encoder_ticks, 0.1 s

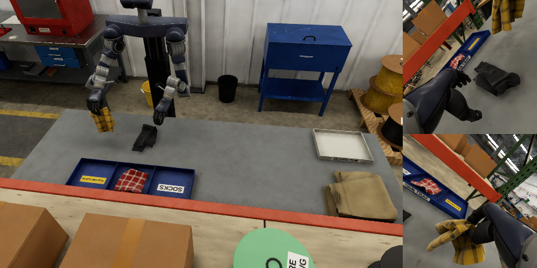R joints 34 48 -56 108 13 -84 36, 572 -153 211, 31 0 -95, 95 -1 31, 1, tips 14 43 122, 22 58 125, 5 59 124, -13 55 122, -27 56 109. L joints 31 18 -27 115 25 -89 -16, 479 177 119, 11 -5 -99, -91 39 -12, 78, tips 15 -1 124, 21 -93 125, 4 -94 126, -13 -93 122, -27 -94 107. Torso joints 591. Base. Camera 1651 621 1183, -71 -12 -70, -15 99 -2
2435,2594,1416,3276,2200,1089,2453,1,14,43,122,22,58,125,5,59,124,-13,55,122,-27,56,109,2398,2255,1743,3355,2336,1040,1867,78,15,-1,124,21,-93,125,4,-94,126,-13,-93,122,-27,-94,107,591,0,0,2048

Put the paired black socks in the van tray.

2435,2594,1416,3276,2200,1089,2453,0,18,57,116,21,47,121,5,55,123,-13,55,122,-27,56,109,2339,2232,1707,3368,2245,1059,1957,80,15,0,124,21,-94,125,4,-95,126,-13,-94,122,-27,-94,107,591,0,0,2048
